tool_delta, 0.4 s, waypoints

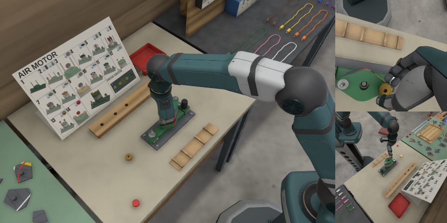R -16 793 577, -17 80 58, 22 60 -77, 28, tips 15 25 125, 21 68 126, 4 69 125. Base. Camera 964, 0 82 58, 100 0 0

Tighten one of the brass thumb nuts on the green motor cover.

R505502503500465453481t500510500i500489500m501491500 B500500501
